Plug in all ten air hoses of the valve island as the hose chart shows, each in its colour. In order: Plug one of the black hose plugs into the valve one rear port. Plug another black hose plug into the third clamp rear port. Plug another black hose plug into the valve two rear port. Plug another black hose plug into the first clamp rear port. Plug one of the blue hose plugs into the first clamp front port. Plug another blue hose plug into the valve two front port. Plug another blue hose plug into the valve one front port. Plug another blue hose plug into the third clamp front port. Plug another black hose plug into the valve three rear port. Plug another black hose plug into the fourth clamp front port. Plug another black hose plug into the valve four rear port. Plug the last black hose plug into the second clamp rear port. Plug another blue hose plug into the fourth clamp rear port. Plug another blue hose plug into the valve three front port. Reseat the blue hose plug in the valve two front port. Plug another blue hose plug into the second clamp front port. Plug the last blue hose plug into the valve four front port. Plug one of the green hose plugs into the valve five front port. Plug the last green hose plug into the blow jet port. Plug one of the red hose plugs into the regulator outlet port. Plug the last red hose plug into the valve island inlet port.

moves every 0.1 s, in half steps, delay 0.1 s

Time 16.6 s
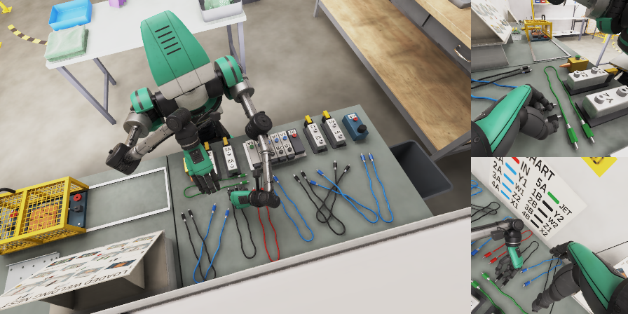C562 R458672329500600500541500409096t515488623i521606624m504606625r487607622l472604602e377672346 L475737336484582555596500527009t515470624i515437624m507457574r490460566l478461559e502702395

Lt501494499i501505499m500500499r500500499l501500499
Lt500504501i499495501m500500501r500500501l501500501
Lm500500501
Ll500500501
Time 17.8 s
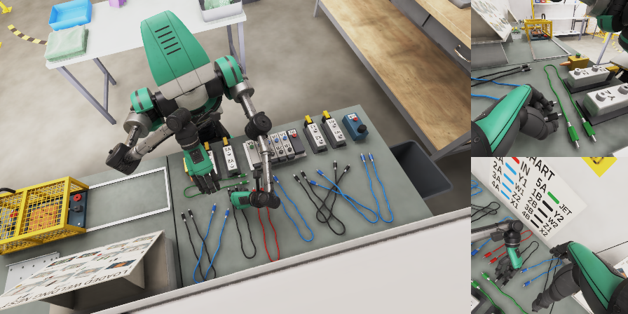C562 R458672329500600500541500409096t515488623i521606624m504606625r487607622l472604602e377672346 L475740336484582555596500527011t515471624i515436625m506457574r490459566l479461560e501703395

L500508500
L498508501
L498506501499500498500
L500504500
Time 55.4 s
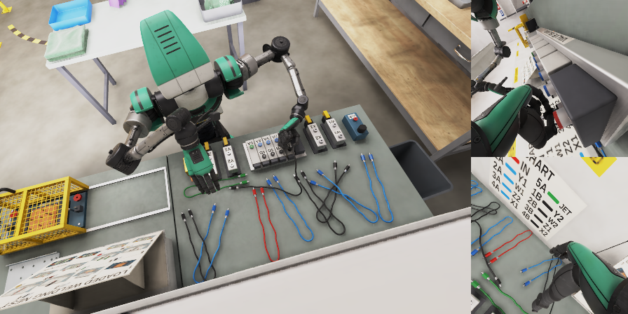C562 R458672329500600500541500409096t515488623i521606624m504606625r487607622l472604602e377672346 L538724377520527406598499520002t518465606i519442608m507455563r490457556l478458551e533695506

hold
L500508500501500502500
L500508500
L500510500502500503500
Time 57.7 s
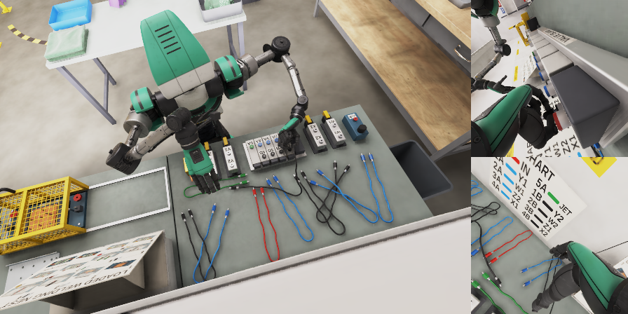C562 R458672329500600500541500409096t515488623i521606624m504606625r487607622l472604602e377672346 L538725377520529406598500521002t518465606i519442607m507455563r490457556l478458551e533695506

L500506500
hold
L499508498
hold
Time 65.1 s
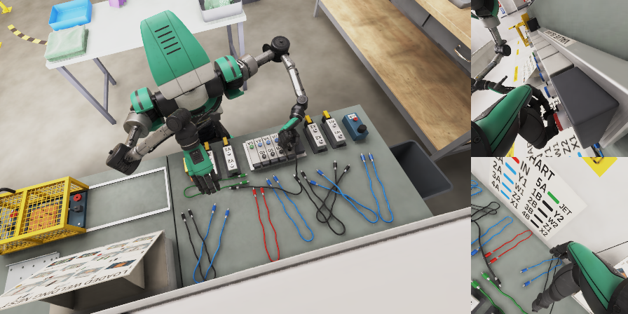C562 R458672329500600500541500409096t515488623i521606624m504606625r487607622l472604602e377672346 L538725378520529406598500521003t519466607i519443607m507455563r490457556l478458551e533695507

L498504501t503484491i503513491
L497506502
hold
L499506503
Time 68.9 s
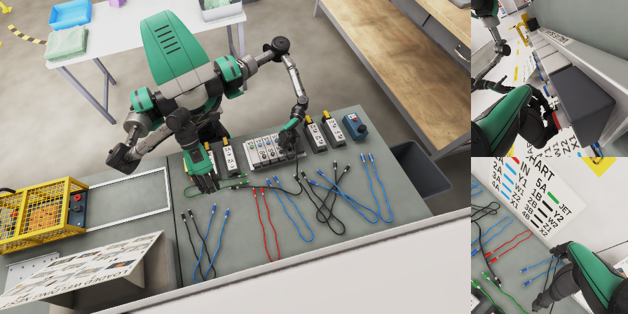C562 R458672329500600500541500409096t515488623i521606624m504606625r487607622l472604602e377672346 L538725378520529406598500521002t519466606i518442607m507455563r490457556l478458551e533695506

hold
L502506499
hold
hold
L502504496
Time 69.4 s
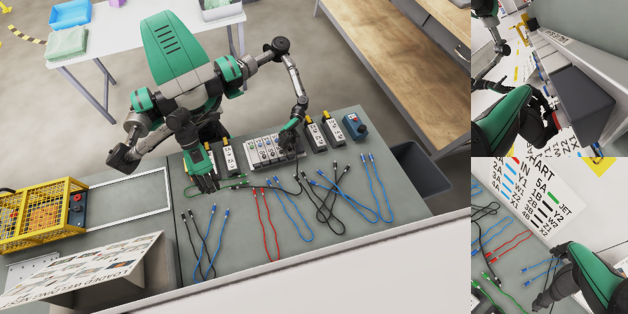C562 R458672329500600500541500409096t515488623i521606624m504606625r487607622l472604602e377672346 L538725378520529406598500521002t519466606i518442607m507455563r490457556l478458551e533695506

hold
Lt501485492
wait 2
L501504497
L502508499
L500510500
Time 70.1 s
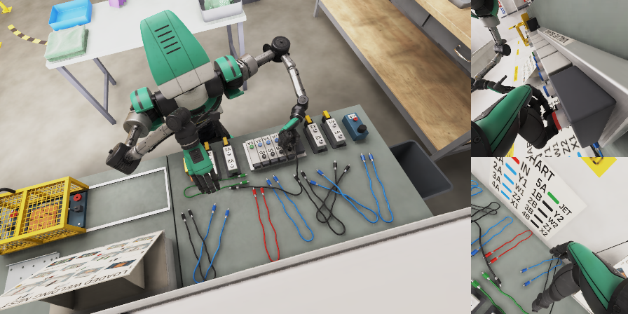C562 R458672329500600500541500409096t515488623i521606624m504606625r487607622l472604602e377672346 L538725378520529406598500521002t519466606i518442607m507455563r490457556l478458551e533695506

L498512501
L498512501
L501512502
L500512500
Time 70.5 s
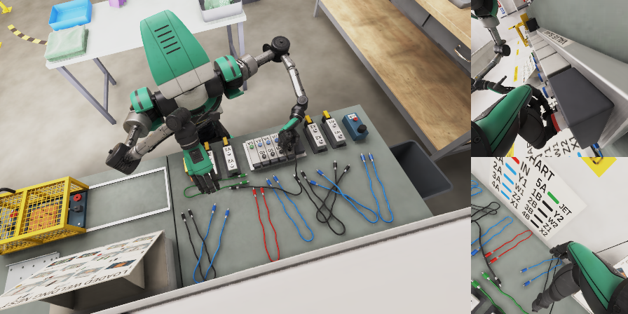C562 R458672329500600500541500409096t515488623i521606624m504606625r487607622l472604602e377672346 L538725378520529406598500521002t517465606i518442607m507455563r490457556l478458551e533695506

hold
hold
hold
L501514502
L501516502
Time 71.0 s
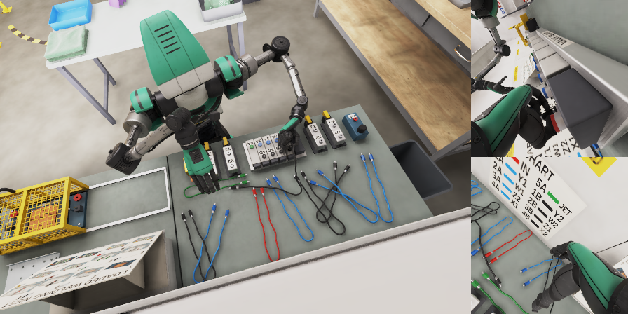C562 R458672329500600500541500409096t515488623i521606624m504606625r487607622l472604602e377672346 L538726378520529406598500521002t517465606i518442607m507455563r490457556l478458551e533695506

L499518503
hold
L501516502
L501514502
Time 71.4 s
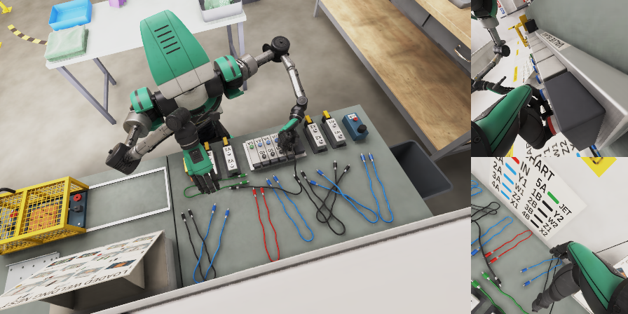C562 R458672329500600500541500409096t515488623i521606624m504606625r487607622l472604602e377672346 L538727378520529406598500521002t516465606i518442607m507455563r490457556l478458551e533695506

L501514502
L501516502
hold
L501518502
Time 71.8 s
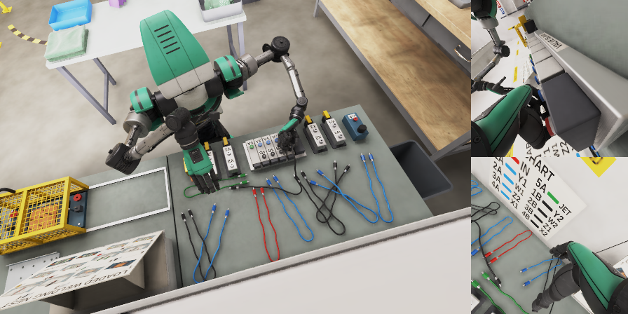C562 R458672329500600500541500409096t515488623i521606624m504606625r487607622l472604602e377672346 L537728378520528406598500521002t515465606i518441607m507455563r490457556l478458551e533695506

hold
Lt504485492i503515491
hold
hold
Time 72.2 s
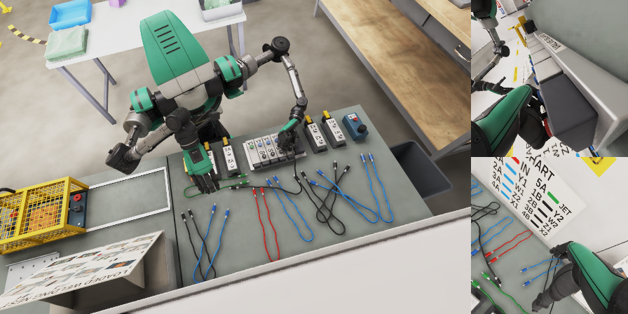C562 R458672329500600500541500409096t515488623i521606624m504606625r487607622l472604602e377672346 L537728378520528406598500521002t515465606i518441608m507455563r490457556l478458551e533695506

L500512500
L500508500
L500502500
L500496500
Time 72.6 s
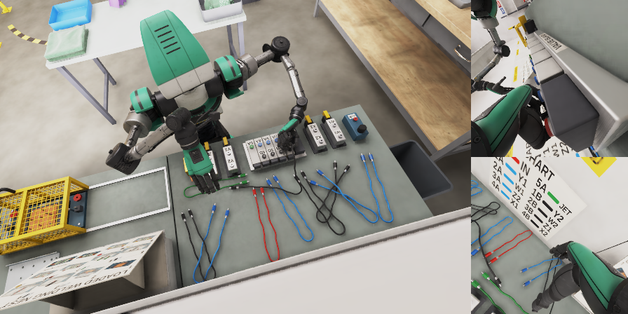C562 R458672329500600500541500409096t515488623i521606624m504606625r487607622l472604602e377672346 L537728378520529406598500521002t515465606i519442608m507455563r490457556l478458551e533695506

L500490500
L501486502t504487492i502514491
L501486502t503486492
L501490502t502485491i502515490
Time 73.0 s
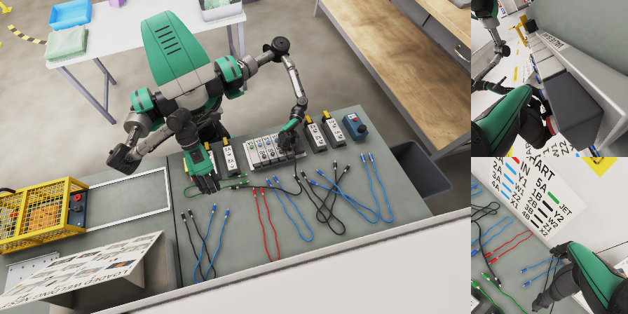C562 R458672329500600500541500409096t515488623i521606624m504606625r487607622l472604602e377672346 L538727378519529406598500520003t518465606i519442608m507455563r490457556l478458551e533695507

L499494503
hold
hold
hold
L499498503t500492495i501509495
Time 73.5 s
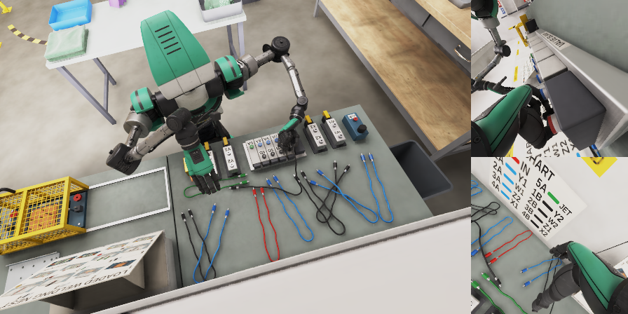C562 R458672329500600500541500409096t515488623i521606624m504606625r487607622l472604602e377672346 L538727378520529406598500521002t518465606i519442608m507455563r490457556l478458551e533695507

Lt500499500i500501500e498508501
Lt500501500i500499500
L498498504t500502500i500498500
L497494514t500503500i500498500e491506511
L494490526t500504500i500497500e480514524
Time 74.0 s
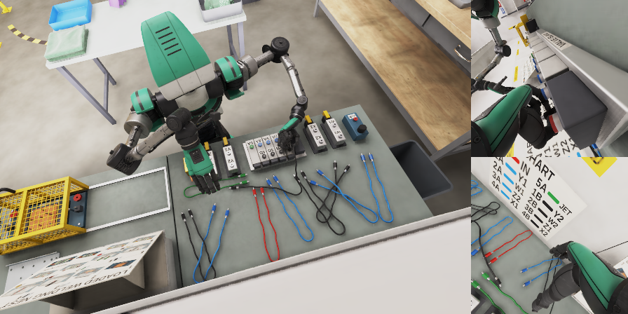C562 R458672329500600500541500409096t515488623i521606624m504606625r487607622l472604602e378672346 L538726379520529406598500521004t518467606i519440608m507455563r490457556l478458551e532697508

L493480529t499506500i499494500m500501505r500502503l500501501e477518526
L493476525t499504500m500501506r500502506l501502505e479520522
L495468518m500500506r500502506l500502504e483518517
L497468514i499499500m500500506r500500503l501502504e486518512
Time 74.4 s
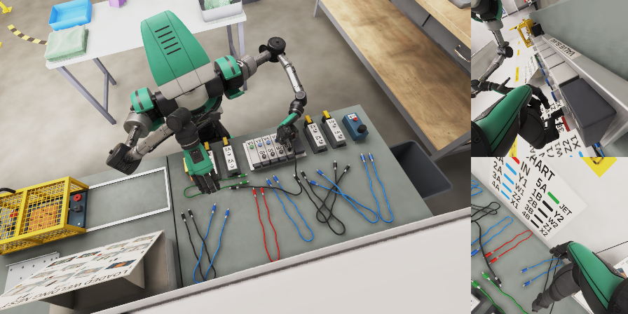C562 R458672329500600500541500409096t515488623i521606624m504606625r487607622l472604602e377672346 L536722384520529406598500521012t518472606i518434608m507456567r490460560l479460554e527700513

L498478508m500500505r500500502l500501504
Lm500501504r500500502
Lr500501503
Lm500500501r500500502l500500502
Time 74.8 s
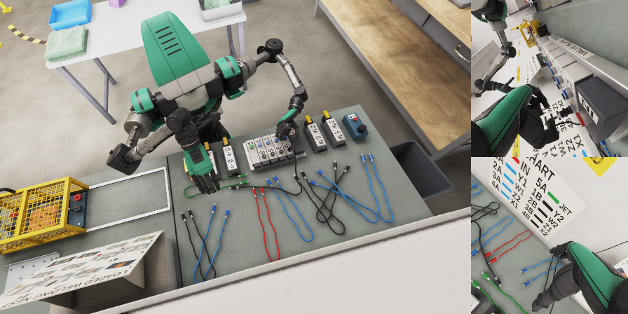C562 R458672329500600500541500409096t515488623i521606624m504606625r487607622l472604602e378672346 L536718385520529406598500521012t517472606i517434608m507456573r490460563l478461558e526702513

Lr500500502
L494494499504498502500t499506501i499495500
L484486499507494507500t499511501i499489499m500500501e498506504
L473474497512488514500t498512504i498485505
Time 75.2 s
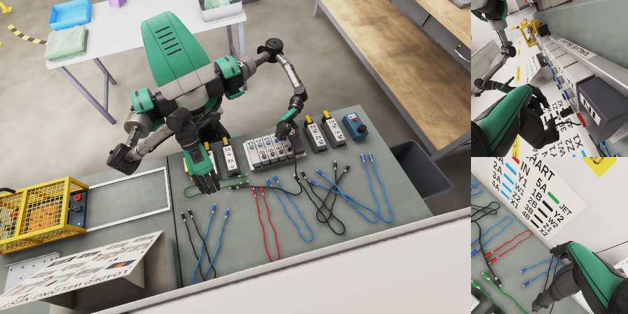C562 R458672329500600500541500409096t515488623i521606624m504606625r487607622l472604602e378672346 L535717385521532407597502522020t517477607i517429608m507456574r490460566l478461560e526701513

L467464494515484521500t497515511i498486512
L460460491520482525500t498511512
L456462489520480525500t498507508
L455466485520480525500i500497503
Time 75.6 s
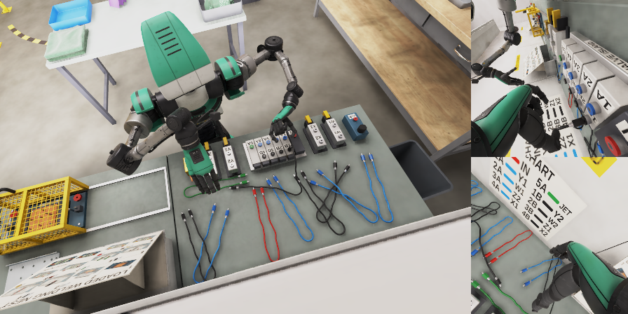C562 R458672329500600500541500409096t515488623i521606624m504606625r487607622l472604602e378672346 L529711384525544414594512533041t514491618i515415619m507456575r490460566l478461560e526699514

L455470485518480526500t501500500i500498501
L457476484518480526500t501501501
L459482482520480525500
L458488478521480527500
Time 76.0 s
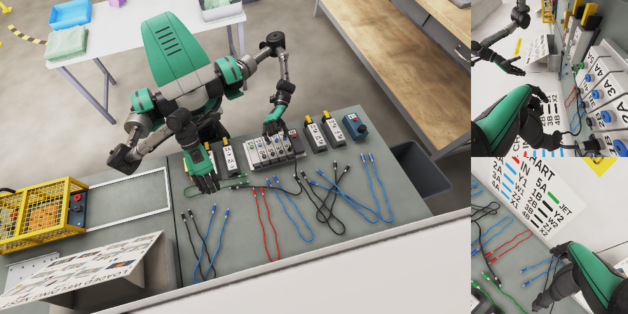C562 R458672329500600500541500409096t515488623i521606624m504606625r487607622l472604602e378672346 L519706381527562426584523550043t515493620i515413621m507456575r490460566l478461560e530689510

L457492476519480528500
L456496475518480526500
L458498471520480525500
L459498465520480525500
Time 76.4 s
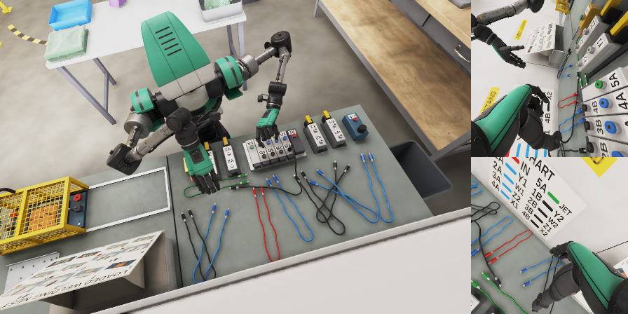C562 R458672329500600500541500409096t515488623i521606624m504606625r487607622l472604602e378672346 L511706376524576439571529564044t515493620i515413621m507456575r490460566l478461560e537686500

L461500461519480528500
L461502459518478526500
L462502456518478526500
L461502454520478525500
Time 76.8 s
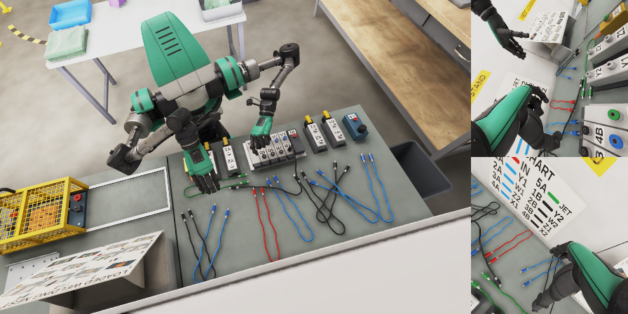C562 R458672329500600500541500409096t515488623i521606624m504606625r487607622l472604602e378672346 L503707368517587453556531577044t515493620i515413621m507456575r490460566l478461560e545692482

L461504451520480525500
L460508450520480525500
L462510449518480526500
L463510450520480525500
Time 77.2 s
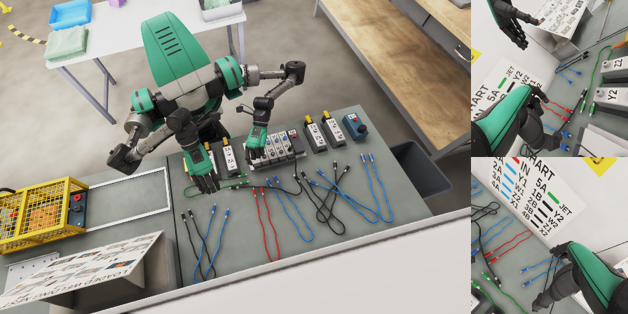C562 R458672329500600500541500409096t515488623i521606624m504606625r487607622l472604602e378672346 L495709358506595468539528588044t515493620i515413621m507456575r490460566l478461560e548698460

L466510451519480523500
L464512452519480523500
L466514451517480525500e483506429
L466516451518480526500
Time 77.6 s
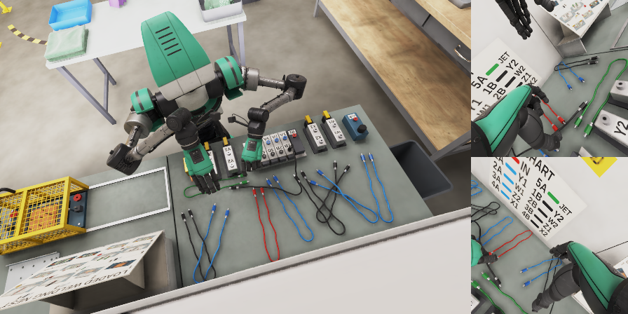C562 R458672329500600500541500409096t515488623i521606624m504606625r487607622l472604602e378672346 L487711349492598481522520596044t515493620i515413621m507456575r490460566l478461560e545700444

L468522454520480525500
L468538457520480525500
L471558455519480523500
L473570458516482523500
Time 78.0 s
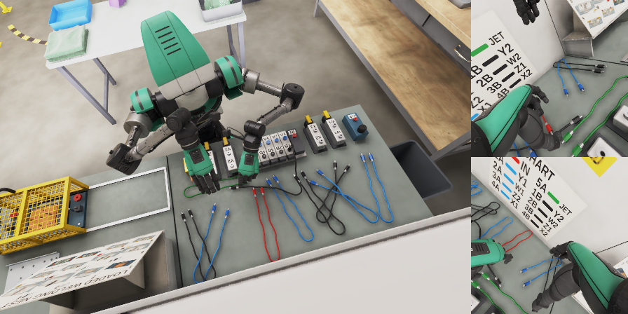C562 R458672329500600500541500409096t515488623i521606624m504606625r487607622l472604602e377672346 L480719340477597493505509599044t515493620i515413621m507456575r490460566l478461560e541704432

L478568464514486520500
L483556475510488515500
L487542482507492510500
L492524489503494505500
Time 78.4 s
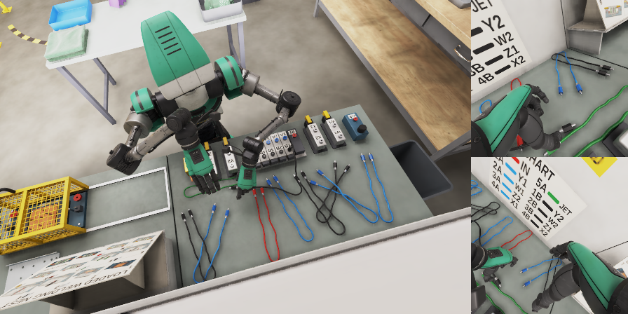C562 R458672329500600500541500409096t515488623i521606624m504606625r487607622l472604602e377672346 L476731334466594498496500600044t515493620i515413621m507456575r490460566l478461560e537709428

L495512496
Le503494501
hold
hold
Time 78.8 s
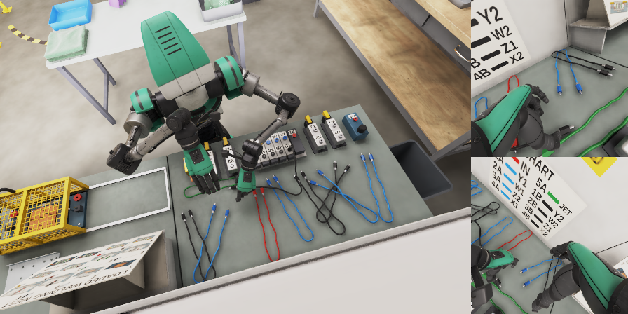C562 R458672329500600500541500409096t515488623i521606624m504606625r487607622l472604602e378672346 L476732334466594499495500600044t515493620i515413621m507456575r490460566l478461560e537709428

hold
L500498500
L500498500
L500496500
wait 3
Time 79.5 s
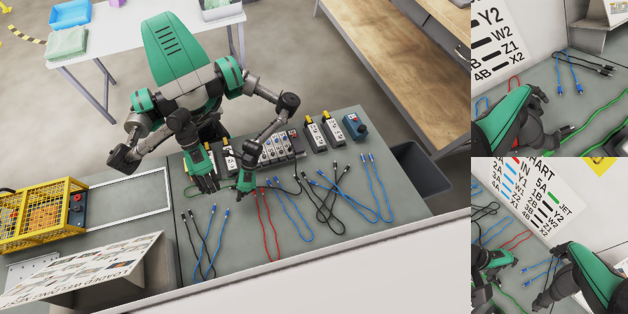C562 R458672329500600500541500409096t515488623i521606624m504606625r487607622l472604602e378672346 L476732333466594499495500600044t515493620i515413621m507456575r490460566l478461560e537709428

L498510501
L497520502
L495526503500502500500
L495526503
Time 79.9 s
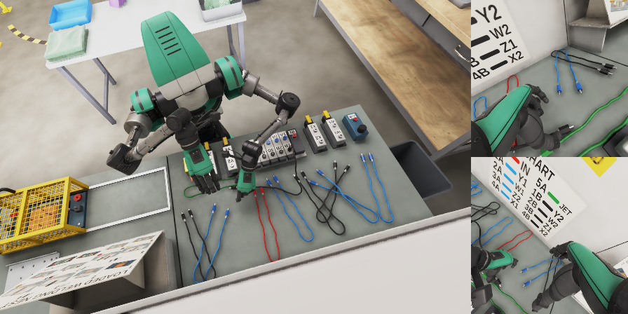C562 R458672329500600500541500409096t515488623i521606624m504606625r487607622l472604602e378672346 L475735334466594499496500600044t515493620i515413621m507456575r490460566l478461560e537710428

L495522503
L497516502
L499508503
hold
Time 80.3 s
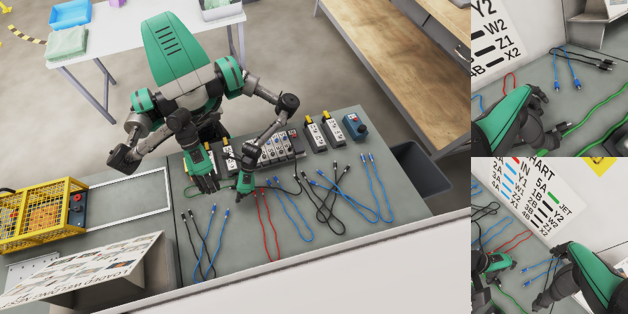C562 R458672329500600500541500409096t515488623i521606624m504606625r487607622l472604602e378672346 L475739334466594499496500600044t515493620i515413621m507456575r490460566l478461560e537712429

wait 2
L498500501
L498502501
L498504501
L500506500
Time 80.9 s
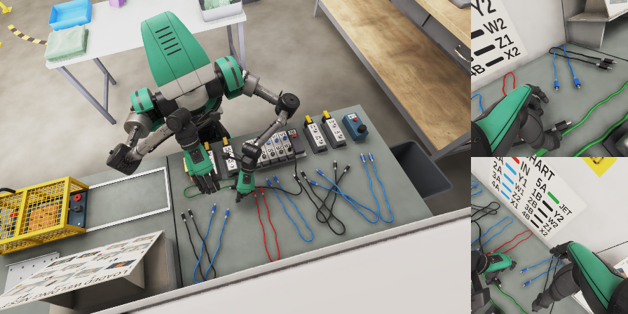C562 R458672329500600500541500409096t515488623i521606624m504606625r487607622l472604602e378672346 L475739334466594499496500600044t515493620i515413621m507456575r490460566l478461560e537712429

L498506501
L499508503
L499506503
L500506500
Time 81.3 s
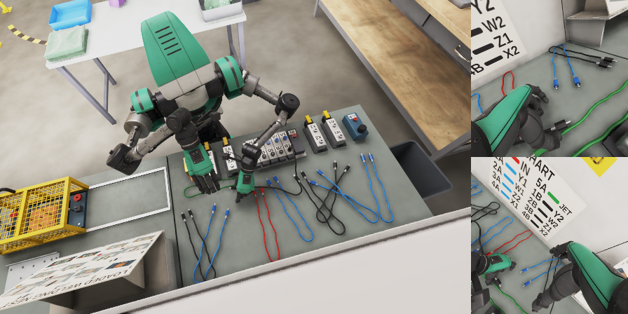C562 R458672329500600500541500409096t515488623i521606624m504606625r487607622l472604602e378672346 L474741335466594499496500600044t515493620i515413621m507456575r490460566l478461560e537713429

L500504500
L498504501
hold
Lt500501499
